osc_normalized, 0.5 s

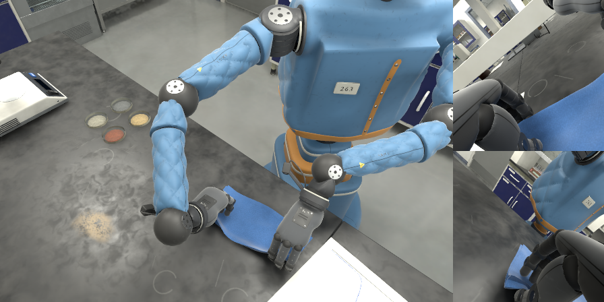R 449 -438 24, -17 12 -98, -79 58 21, 18, tips 17 29 124, 25 64 125, 6 64 125, -14 64 121. L 563 -285 27, 22 -16 -96, -78 57 -27, 19, tips 17 -29 124, 25 -64 125, 6 -64 124, -14 -64 121. Camera 870 -415 738, -66 2 -75, 4 100 -1

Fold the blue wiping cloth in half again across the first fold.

[0.105, -0.078, 0.002, -0.096, -0.141, 0.000, 0.62, 0.000, 0.000, 0.000, 0.000, 0.000, 0.000, 0.000, 0.000, 0.000, 0.000, 0.000, 0.000, 0.098, -0.072, 0.020, -0.148, -0.200, 0.000, 0.62, 0.000, 0.000, 0.000, 0.000, 0.000, 0.000, 0.000, 0.000, 0.000, 0.000, 0.000, 0.000]
